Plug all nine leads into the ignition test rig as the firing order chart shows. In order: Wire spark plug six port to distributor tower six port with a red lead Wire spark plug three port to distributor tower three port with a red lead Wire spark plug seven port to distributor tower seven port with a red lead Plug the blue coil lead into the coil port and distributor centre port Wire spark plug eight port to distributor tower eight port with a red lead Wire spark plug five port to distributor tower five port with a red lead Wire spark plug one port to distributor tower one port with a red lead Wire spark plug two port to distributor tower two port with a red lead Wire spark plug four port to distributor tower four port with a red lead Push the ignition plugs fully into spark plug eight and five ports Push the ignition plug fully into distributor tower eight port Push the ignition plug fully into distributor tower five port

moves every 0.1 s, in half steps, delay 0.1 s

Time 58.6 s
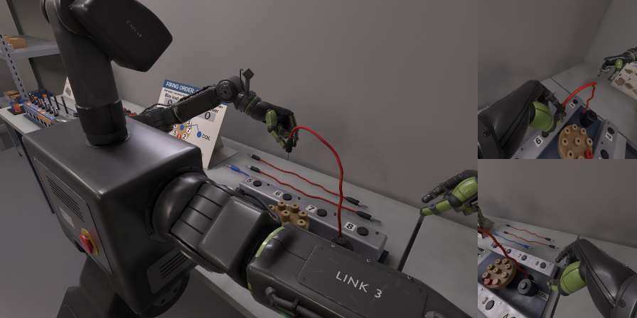C531 R588591358441576527555513583022t515521624i515573625m506544574r490541566l479539560e550563273 L529587418526565429406501466003t515466623i516442625m507455563r490457556l478458551e427591466

R488498504 L497480499
R482496509503500501500 L497470499e506478504
R478494511504502503500 L497460499
R475494512506502504500 L500454500
R473496513506500504500 L499450498
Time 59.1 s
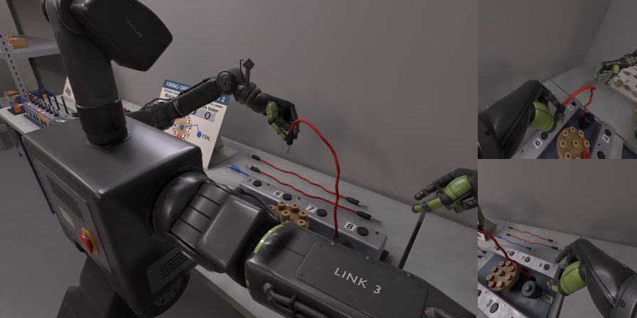C531 R583590361439573530555511583022t515521624i515573625m506544574r490541566l479539560e548560271 L529579418526565429406501466003t515466623i516442625m507455563r490457556l478458551e429585466

R473494513506500504500 L498448496
R473494513506500504500 L498450496
R473496513506500504500 L499450498
R473496513506500504500 L500448496
R473496513505500502500 L498448496
